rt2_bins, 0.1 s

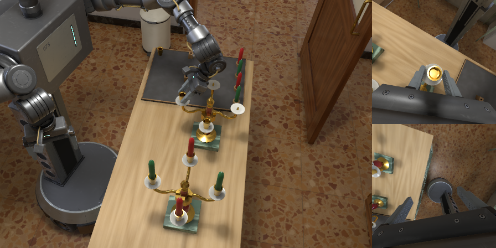R 360 -359 1240, 0 0 -100, -72 -70 0, 110. L 563 143 1083, -45 -32 -84, -56 83 -1, 44. Base. Camera 951 -783 2200, -23 57 -79, 91 41 4

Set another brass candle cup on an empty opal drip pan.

0 128 128 128 128 128 128 0 128 128 128 128 128 128 154 128 128 128
